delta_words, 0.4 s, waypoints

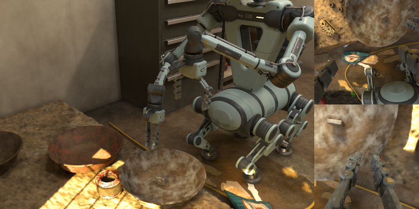R -38 731 1154, -11 98 -17, -80 1 59, 22. L 115 462 989, 0 100 0, -68 0 73, 116. Camera 1025, -1 42 91, 100 1 0

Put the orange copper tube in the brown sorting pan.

R left 31 down 26 away 59 tipaway 2 cw 3 tipright 3 close 1 L right 0 tipaway 0
